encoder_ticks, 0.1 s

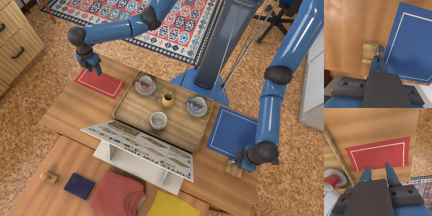R joints 41 28 71 3 -102 -41, 475 -542 95, 0 7 -100, 1 -100 -7, 43. L joints 5 27 65 0 -91 -93, 597 258 51, 0 0 -100, -100 -3 -1, 5. Torso joints 694. Base. Camera 891 -58 926, -41 -11 -91, -40 91 7
2513,2368,2855,2081,891,1586,43,2100,2357,2784,2046,1007,990,5,694,0,0,2048

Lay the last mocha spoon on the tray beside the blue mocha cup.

2513,2368,2855,2081,891,1585,43,2067,2318,2881,2049,944,1097,0,694,0,0,2048
